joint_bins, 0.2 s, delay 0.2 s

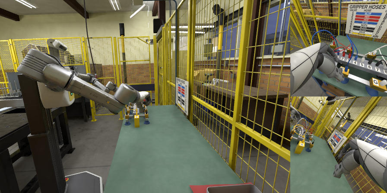R joints 50 105 -82 104 22 29 61, 580 -474 1112, 37 31 -88, 67 56 48, 12, tips 16 31 122, 18 71 123, 7 47 80, -11 44 71. L joints 43 76 -70 127 15 -46 126, 603 240 996, 21 -53 -82, -93 -37 0, 13, tips 16 -30 122, 18 -71 124, 7 -47 80, -11 -44 71. Torso joints 790. Base. Camera 328 -1261 1369, 30 93 -22, 95 -31 -4

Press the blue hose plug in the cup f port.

128 128 128 128 128 128 128 31 128 128 128 128 128 128 128 128 128 128 128 128 125 117 127 120 122 125 128 31 128 128 128 128 128 128 128 128 128 128 128 128 128 128 128 128
